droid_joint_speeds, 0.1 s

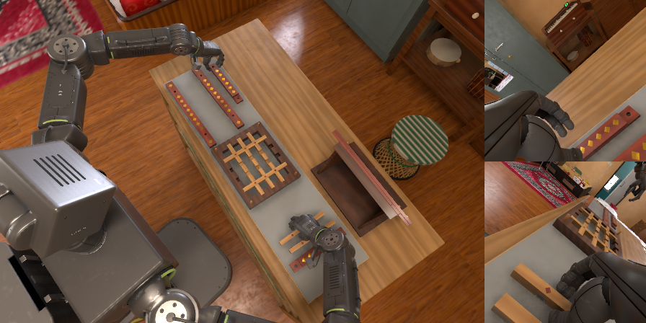R joints 84 63 -117 94 129 -44 -77, 443 -262 30, -6 1 -100, 14 99 0, 22, tips 12 22 104, 20 56 105, 5 56 105, -8 34 56, -18 33 50. L joints 90 60 -100 86 75 -45 25, 614 339 156, 0 0 -100, -99 14 0, 22, tips 12 -22 105, 19 -57 105, 5 -56 105, -8 -34 55, -17 -33 50. Torso joints 731. Base. Camera 215 -252 1041, 24 27 -93, 74 -68 -1

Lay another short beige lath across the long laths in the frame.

[-0.05, -0.03, 0.01, -0.04, 0.02, 0.03, -0.03, 0.73, 0.000, 0.000, 0.000, 0.000, 0.000, 0.000, 0.000, 0.000, 0.000, 0.000, 0.000, 0.000, 0.000, 0.000, 0.000, 0.00, 0.00, 0.00, 0.00, 0.00, 0.00, 0.00, 0.73, 0.000, 0.000, 0.000, 0.000, 0.000, 0.000, 0.000, 0.000, 0.000, 0.000, 0.000, 0.000, 0.000, 0.000, 0.000, 0.000, 0.000, 0.000, 0.00]
